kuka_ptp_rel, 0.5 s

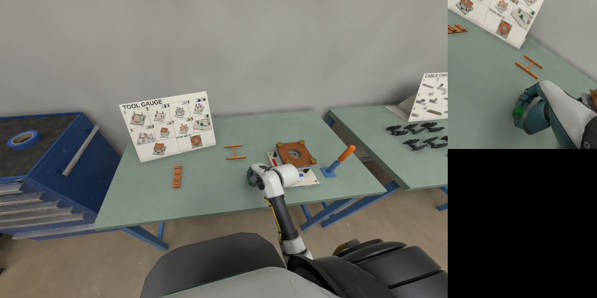R joints -8 10 124 17 -78 7, 390 -222 874, -1 17 -99, 100 5 0, 20, tips 15 27 125, 24 61 126, 6 62 125, -10 40 66, -21 39 59. Torso joints 402. Base. Head -12 48. Camera 72 -20 1503, 65 -14 -75, -21 -98 0

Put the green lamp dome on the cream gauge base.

PTP_REL {A1 3.29, A2 2.04, A3 6.57, A4 1.50, A5 -9.13, A6 3.66}
GRIP(3.5)
SET_thumb({thumb_x 0.9, thumb_y 3.9, thumb_z -1.2})
SET_index({index_x -0.6, index_y -3.1, index_z -1.8})
SET_middle({middle_x 0.0, middle_y -2.4, middle_z -1.1})
SET_ring({ring_x 0.1, ring_y 0.0, ring_z -4.6})
SET_little({little_x 0.8, little_y 0.5, little_z -2.7})
